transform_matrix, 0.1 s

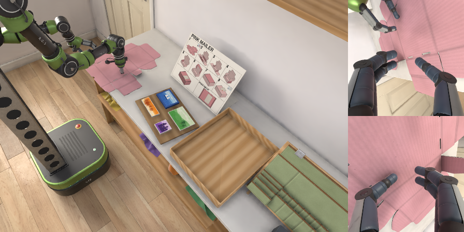R 520 -41 31, 17 50 -85, 26 81 52, 34, tips 0 -26 145, 12 25 146, -12 25 146. L 426 105 97, 64 -42 -64, -53 36 -76, 35, tips 0 27 146, 12 -25 146, -12 -25 146. Base. Camera 9 -1153 1089, 40 45 -80, 77 -63 4
right matrix: -0.951 0.260 0.166 0.520 0.309 0.812 0.496 -0.041 -0.006 0.523 -0.852 0.031; gripper: 0.034; thumb: 0.000 -0.026 0.145; index: 0.012 0.025 0.146; middle: -0.012 0.025 0.146
left matrix: -0.558 -0.533 0.636 0.426 -0.830 0.363 -0.424 0.105 -0.005 -0.764 -0.645 0.097; gripper: 0.035; thumb: 0.000 0.027 0.146; index: 0.012 -0.025 0.146; middle: -0.012 -0.025 0.146
base: 0.000 0.000 0.000

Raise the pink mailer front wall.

right matrix: -0.951 0.262 0.162 0.517 0.308 0.808 0.503 -0.042 0.001 0.528 -0.849 0.020; gripper: 0.062; thumb: 0.000 -0.054 0.147
left matrix: -0.373 -0.599 0.708 0.394 -0.928 0.238 -0.288 0.089 0.004 -0.764 -0.645 0.087; gripper: 0.036; index: 0.012 -0.026 0.146; middle: -0.012 -0.026 0.146
